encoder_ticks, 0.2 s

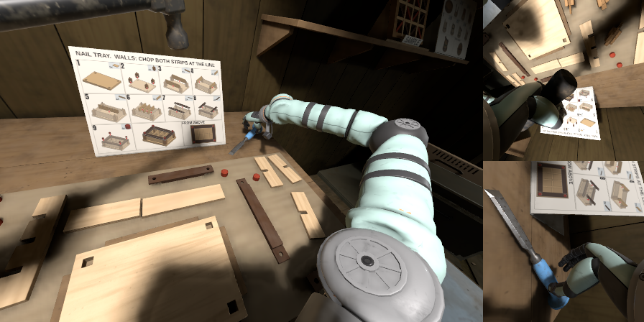R joints 73 102 -68 93 84 -39 10, 595 -542 53, 24 -43 -87, 94 32 10, 34, tips 13 16 105, 18 62 105, 3 63 105. L joints 126 64 -54 117 123 -102 -44, 476 62 338, 97 -6 -22, 22 53 82, 0, tips 16 -52 82, 17 -31 62, 3 -34 65. Torso joints 156. Base. Head -42 30. Camera 190 -62 396, 51 -57 -64, -64 -75 16
2879,3205,1272,3101,3001,1609,2161,34,13,16,105,18,62,105,3,63,105,3487,2772,1430,3374,3446,891,1550,0,16,-52,82,17,-31,62,3,-34,65,156,0,0,2048,1576,2390

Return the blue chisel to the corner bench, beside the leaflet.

2886,3194,1279,3190,2849,1498,2319,34,13,16,105,18,63,105,3,63,105,3478,2778,1441,3377,3440,908,1554,0,21,-66,65,17,-30,59,3,-32,60,156,0,0,2048,1576,2389
